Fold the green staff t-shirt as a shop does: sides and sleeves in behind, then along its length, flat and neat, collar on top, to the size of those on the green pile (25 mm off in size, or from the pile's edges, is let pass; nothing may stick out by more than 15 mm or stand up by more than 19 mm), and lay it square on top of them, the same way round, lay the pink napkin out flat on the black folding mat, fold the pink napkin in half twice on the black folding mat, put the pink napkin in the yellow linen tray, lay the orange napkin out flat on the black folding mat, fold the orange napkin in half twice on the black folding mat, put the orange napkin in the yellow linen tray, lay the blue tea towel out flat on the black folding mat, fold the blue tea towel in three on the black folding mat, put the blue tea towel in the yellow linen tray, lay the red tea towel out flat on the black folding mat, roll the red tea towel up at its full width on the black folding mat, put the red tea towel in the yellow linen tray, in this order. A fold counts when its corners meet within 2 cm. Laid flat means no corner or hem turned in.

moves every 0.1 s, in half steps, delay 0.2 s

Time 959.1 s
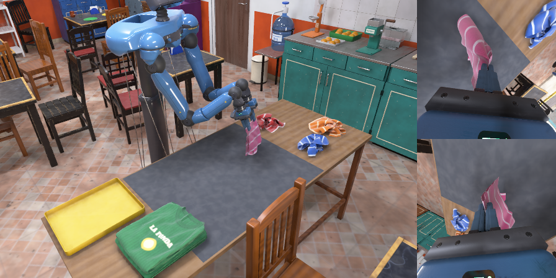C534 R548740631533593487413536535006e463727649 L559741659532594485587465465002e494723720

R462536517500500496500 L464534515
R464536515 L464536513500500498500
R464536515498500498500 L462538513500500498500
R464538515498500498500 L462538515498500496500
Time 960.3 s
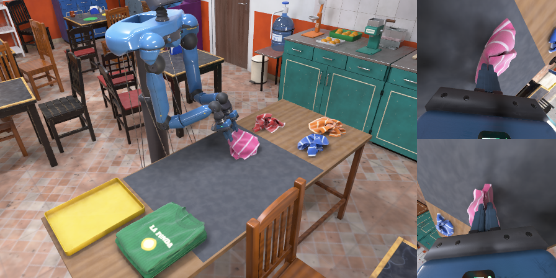C534 R524765642539591484416542534006e426736654 L534766669538591483584458466002e471735743

R464538513498498496500 L462538513498500496500
R462540513498500498500 L462536515498500496500
R460538515498500498500 L462536517
R452540517 L454540521498500498500
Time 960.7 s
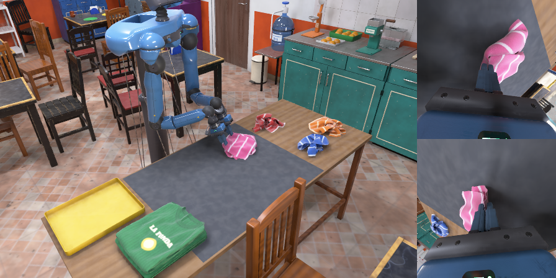C534 R516774645542589484417545533006e414736655 L526775672541590482583455467002e465736751

R446544519500500498500 L446544523
R450538519500500496500 L452538519500500498500
R462530515 L462528513500502498500
R480518508 L478514508
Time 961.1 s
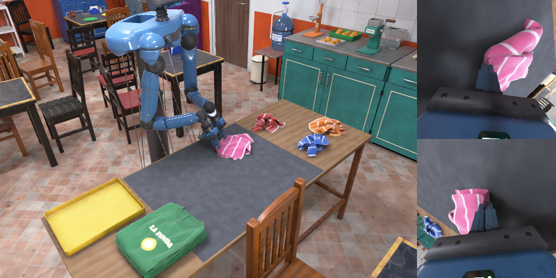C534 R505783649543589483418546533006e401734653 L516784677542589481583454467002e460736761

R494506502
hold
L502500500
hold
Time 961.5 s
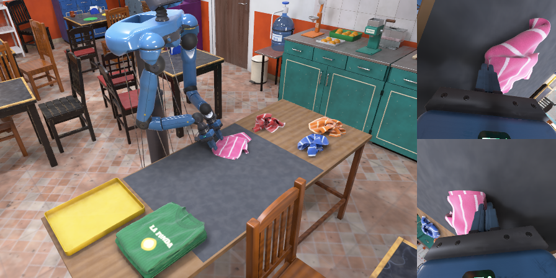C534 R501786650544588483418547533006e396732652 L512786678543588481582453467002e459736765

hold
hold
hold
hold
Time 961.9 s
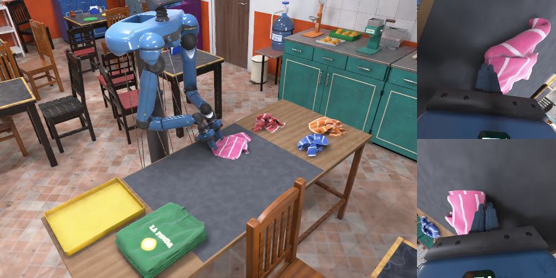C534 R501786650544588483418547533006e396732652 L512786678542588481582453467002e459736765

hold
hold
hold
hold
hold
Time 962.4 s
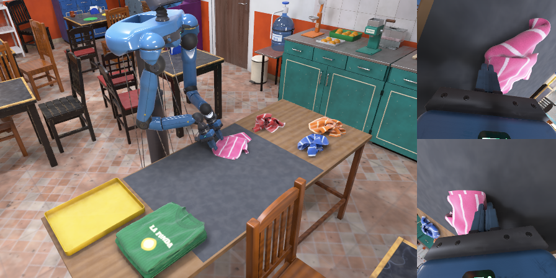C534 R501786650544588483418547533006e396732652 L512786678542588481582453467002e459736765

hold
hold
hold
hold
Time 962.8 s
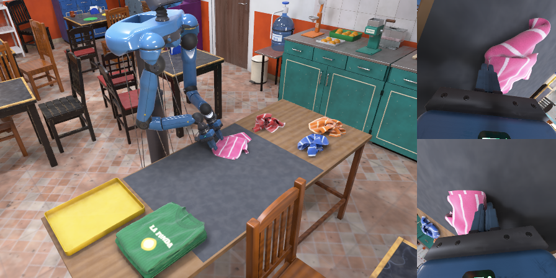C534 R501786650544588483418547533006e396732652 L512786678542588481582453467002e459736765

hold
hold
hold
hold
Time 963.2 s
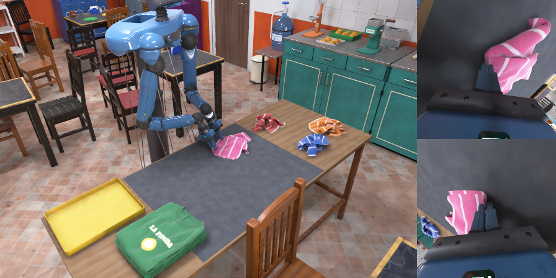C534 R501786650544588483418547533006e396732652 L512786678542588481582453467002e459736765

hold
hold
hold
hold
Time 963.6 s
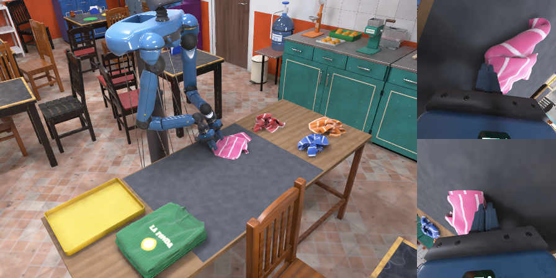C534 R501786650544588483418547533006e396732652 L512786678542588481582453467002e459736765

hold
hold
hold
hold
